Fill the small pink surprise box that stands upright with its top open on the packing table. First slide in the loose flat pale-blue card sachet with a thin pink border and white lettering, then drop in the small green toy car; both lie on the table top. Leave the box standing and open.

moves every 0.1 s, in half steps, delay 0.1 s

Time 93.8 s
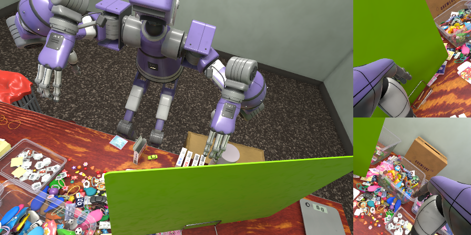C548 R446613364500600500479500402096t515488623i521606624m504606625r487607622e399611416 L555630345500600500521500598096t515512623i521394624m504394625r487393622e603637396

hold
R500494500 L500494500
R500480502e497472510 L500480500e500482502
R500464502e493450517 L500464502e500464504
R500450502498500500500e495440516 L500452502498500500500e500454504
R500446500e501440512 L500446500e496452498
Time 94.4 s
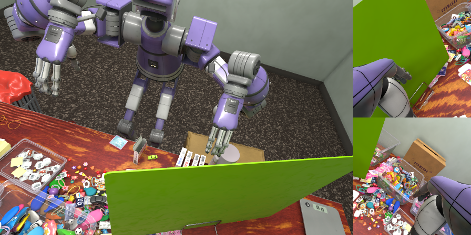C548 R446606364500600499479499402096t515488623i521606624m504606625r487607622e398602418 L555623345500600500521500598096t515512623i521394624m504394625r487393622e602630397

R500446500e501444510 L500446498e494452496
R500456500e501452510 L500456500e496456502
R500458500e501452510 L500456502e498456504
R500456500e501450510 L500456500e498454504
R500462498e499452510 L500462498e500458506
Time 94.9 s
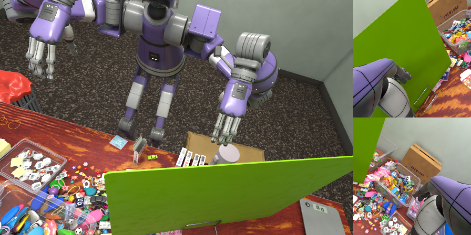C548 R446592364500600499479499402096t515488623i521606624m504606625r487607622e399587421 L555610345500600499521501598096t515512623i521394624m504394625r487393622e601618397

R500480498e497466510 L500480498502500500500e503472510
R498494498502500500500 L500494498
R500502498
hold
hold
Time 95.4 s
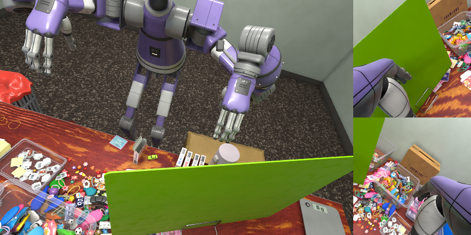C548 R446591364500600500479500402096t515488623i521606624m504606625r487607622e398583422 L555608345500600500521500598096t515512623i521394624m504394625r487393622e602614398

hold
hold
Ri498500500m500487500r500495501
Ri496500500m500461491r500472499
Ri495500500m501443468r501440477
Rm502453453r502441452
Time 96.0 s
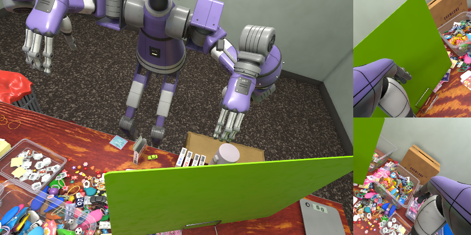C548 R446590364500600500479500402089t515488623i518605624m504580622r487589622e398583422 L555607345500600500521500598096t515512623i521394624m504394625r487393622e602614398

Ri498500500m502476459r505465451
Rm501494478r502491467
Rr500499487
Rr500500494
R504504502t500504501i499496501
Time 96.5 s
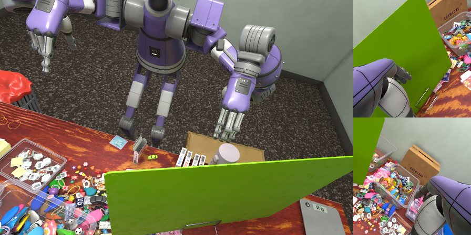C548 R446590364500600500479500402072t515488623i516605624m506544575r490540568e398583422 L555607345500600500521500598096t515512623i521394624m504394625r487393622e602614398

R513516507500504500500t500510501i499490501e496492506
R525538514500508500500t500511501i500489501e491488513
R538568521498510500500t500512500i500487497e491486515
R544592525500510500500t500510496i500488491e493498509
R544610527502510498500t500510492i500493494e500522494
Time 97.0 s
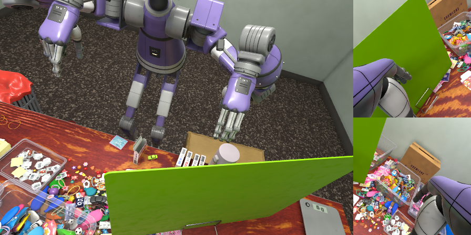C548 R454604368499600499473499404047t515503624i515587622m506544575r490540566e397581424 L555607345500600500521500598096t515512623i521394624m504394625r487393622e601614398

R544618525500508498500t500505493i500497494e507540483 L500500500e502498502
R542618521500508500500t500502495 Le502498502
R540624521500508500500t500502500i500497499m500500499
R536622519500508500500t498501498i500500499
R534622519500506500500t500501498
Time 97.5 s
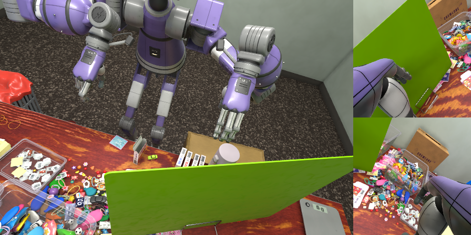C548 R464632373500600499466499406039t515509617i515583617m506544574r490540566e401595418 L555607345500600500521500598096t515512623i521394624m504394625r487393622e602614398

R534622519500506500500t500500498
R532622518500508498500m500500501
R532626518500508500500
R529624516500508500500
R525616512500506500500e533558491
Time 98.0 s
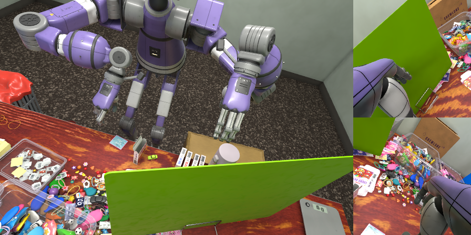C548 R472665378500600500460500409039t515510615i515584616m506544575r490540566e409614413 L555607345500600500521500598096t515512623i521394624m504394625r487393622e602614398

R519602511500506500500e529536490
R513576507e521524492
R506544504e512518497
R502520502e504508500
hold
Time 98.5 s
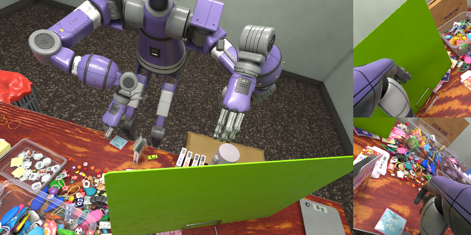C548 R476686380500600500456500410039t515510615i515584616m506544575r490540566e414621412 L555607345500600500521500598096t515512623i521394624m504394625r487393622e602614398

hold
hold
R508510495
R517526491
R527544488
R531550485
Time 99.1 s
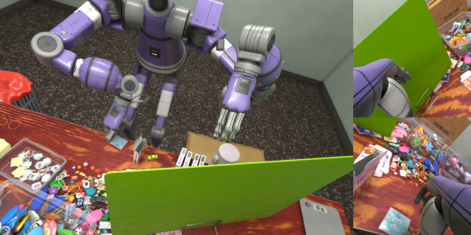C548 R478690378500600500456500410039t515510615i515584616m506544575r490540566e418623411 L555607345500600500521500598096t515512623i521394624m504394625r487393622e602614398

R523548488498500498500
R511540493
R504526498
R502516500
R500508500
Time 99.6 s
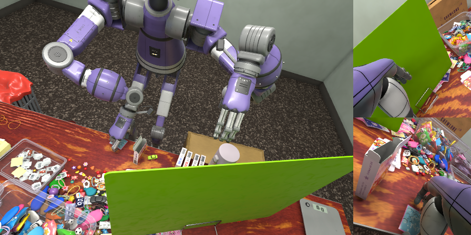C548 R482700376500600499456499410038t515510615i515584615m506544575r490540566e422628410 L555607345500600500521500598096t515512623i521394624m504394625r487393622e602614398

R500508502502500500500
hold
Ri500501502
Rt500502496i501497496
R500508502t500502500i501497500m500500499
R500510500t500505500i501494499m500500497r500500498
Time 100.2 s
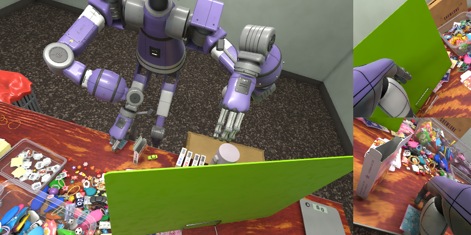C548 R483701376500600499456499410037t515511613i515582612m506544575r490540566e423629410 L555607345500600500521500598096t515512623i521394624m504394625r487393622e602614398

R500508500t501506500i501494500r500500497
Rt501507499m500500497
Rm500500497r500500497
Rt501506499i500497499m500500497r500500497
Rm500500497
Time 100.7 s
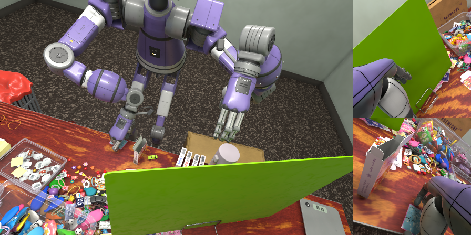C548 R483701376501600500457500410033t514512613i516577611m506544569r490540561e423629410 L555607345500600500521500598096t515512623i521394624m504394625r487393622e602614398

Rt501506499m500500497r500500497
hold
Rt501506499i500499499m500500497r500501497
hold
R494506498500506500500m500500497r500501498
R492504501500512500500t501507498r500501498
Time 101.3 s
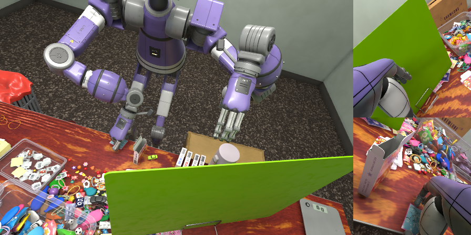C548 R483701377501600500456500410032t514512611i516575610m506544565r490541558e423629411 L555607345500600500521500598096t515512623i521394624m504394625r487393622e602614398

R486504501500520502500m500501498e508500495
R482504501500530502500r500501499e513492489
R478502502500536500500t500505499i499502500e515488487
R478502502500538500500t500504499m500500502r500500501e515486487
R476502502500538502500i499503501m500499503r500499503e515486487
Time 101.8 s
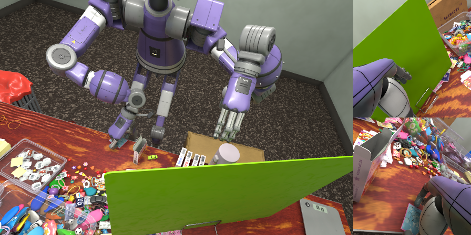C548 R480701378501600500437501422033t515511611i516574609m506545563r490543556e426628408 L556607345500600500521500598096t515512623i521394624m504394625r487393622e602614398

R476502502500540502500t501504499i500503501m500499504r500499504e515486489
R474502502500540502500t501502499i499504501m500499505r500499505e513486489
R474502500500540502500m500500505r500499504e511486489
R474502500500540502500m500500504r500499504e509486491
R474502500500538502500t502506499i499502501e505486494
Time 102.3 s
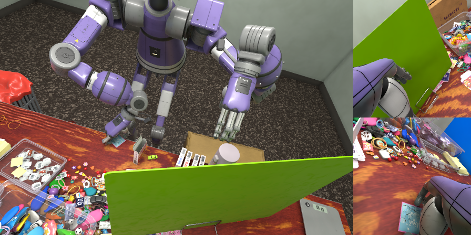C548 R476702380501600499415500447036t512509611i516576608m506544570r490541562e430624405 L556607345500600500521500598096t515512623i521394624m504394625r487393622e602614398

R472502500500534500500t504508499i500499501m501500500r499500500e500494498
R472502500500530500500t504510498i500498500m500500497r500500497
R476502498500520500500
R480502496t506509498i500501501m500500497r500500497
R483500493500506502500t506507499i499502502m500500497r500501498
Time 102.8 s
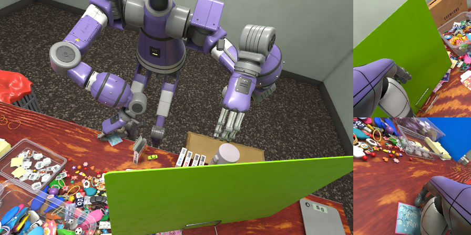C548 R472702382501600500406501467034t509510611i516574608m506544568r490541561e429624406 L556607345500600500521500598096t515512623i521394624m504394625r487393622e602614398

Rt506506499i499503502m500500498
Rt507505499i499504502m500500501r500501500
Rr500500502
R493500493t507505499m500500503
R496496496t507504501i499505504m500500503r500499503
R500492502t506500505i499508508m500500504r500499504e502488494
